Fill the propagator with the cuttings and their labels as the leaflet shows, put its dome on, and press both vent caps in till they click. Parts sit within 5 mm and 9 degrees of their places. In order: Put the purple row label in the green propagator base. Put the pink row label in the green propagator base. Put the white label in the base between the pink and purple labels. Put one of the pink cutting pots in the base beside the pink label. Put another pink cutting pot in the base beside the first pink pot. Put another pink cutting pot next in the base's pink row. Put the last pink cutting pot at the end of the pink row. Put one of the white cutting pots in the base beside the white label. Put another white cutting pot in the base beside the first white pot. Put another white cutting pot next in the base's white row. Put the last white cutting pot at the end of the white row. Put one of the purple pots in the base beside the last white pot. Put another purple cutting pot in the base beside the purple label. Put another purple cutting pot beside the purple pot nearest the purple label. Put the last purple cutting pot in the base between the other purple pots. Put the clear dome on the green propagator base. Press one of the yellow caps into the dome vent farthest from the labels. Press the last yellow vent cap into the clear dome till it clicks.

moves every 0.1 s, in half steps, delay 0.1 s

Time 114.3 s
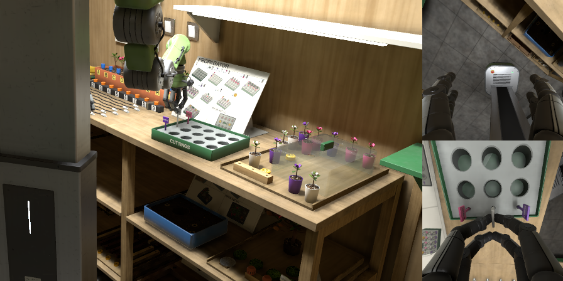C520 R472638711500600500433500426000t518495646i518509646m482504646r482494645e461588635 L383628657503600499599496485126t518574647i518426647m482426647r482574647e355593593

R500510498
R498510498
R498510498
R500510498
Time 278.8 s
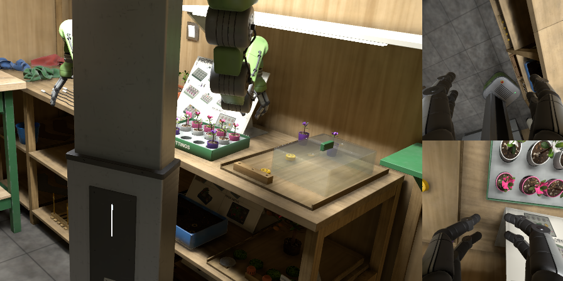C520 R550631693506599508416501555041t519471646i518528647m482529646r482471646e527599618 L380629680504600501593496536126t518574647i518426647m482426647r482574647e412592616

R556500501502508500500
R572502501502510500500
R584498505502510498500
R590498505502512498500
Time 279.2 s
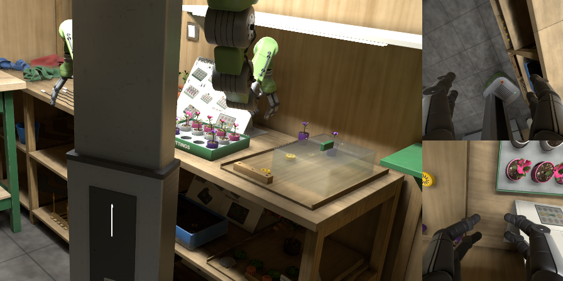C520 R561632694506599509419500559041t519471646i518528647m482529646r482471646e532597620 L380629680504600501593496536126t518574647i518426647m482426647r482574647e412592616

R588496503502512498500
R588498503502514498500
R586498505504512498500
R588500505504512498500
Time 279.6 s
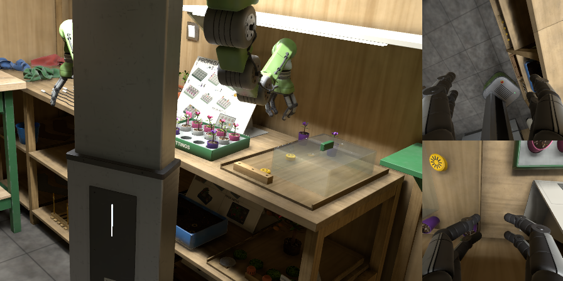C520 R580631696508599508425500566041t519471646i518528647m482529646r482471646e541592623 L381629680504600501593496536126t518574647i518426647m482426647r482574647e412592616

R588500503502512498500
R578502503502508498500
R562502503502504498500
R546506500
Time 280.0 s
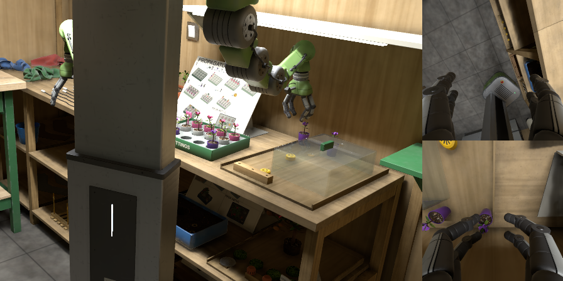C520 R597632697509599509430500571041t519471646i518528647m482529646r482471646e551583626 L381629680504600501593496536126t518574647i518426647m482426647r482574647e412592616

R530506500
R516506498
hold
hold
